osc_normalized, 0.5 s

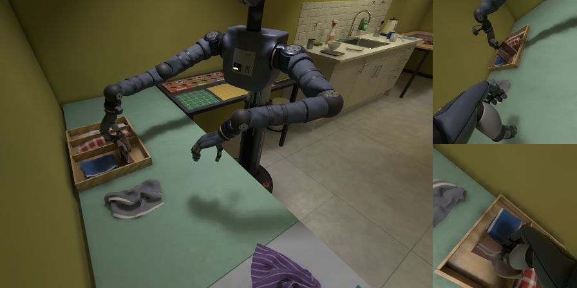R 711 -282 132, -30 10 -95, 90 -30 -32, 0, tips 16 44 124, 21 58 126, 4 56 125, -13 50 121, -28 83 109. L 579 155 178, 9 -3 -100, -45 89 -6, 60, tips 15 -9 124, 21 -84 125, 4 -85 125, -12 -85 122, -27 -87 109. Base. Camera 1059 566 732, -63 -48 -61, -62 78 2

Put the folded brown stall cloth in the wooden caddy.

[0.079, -0.026, -0.098, -0.002, -0.005, 0.000, 1.00, 0.000, 0.000, 0.000, 0.000, 0.000, 0.000, 0.000, 0.000, 0.000, 0.000, 0.000, 0.000, 0.000, 0.000, 0.000, 0.000, 0.000, 0.000, 0.000, 0.000, 0.000, -0.25, 0.000, 0.000, 0.000, 0.000, 0.000, 0.000, 0.000, 0.000, 0.000, 0.000, 0.000, 0.000, 0.000, 0.000, 0.000, 0.000, 0.000, 0.000]
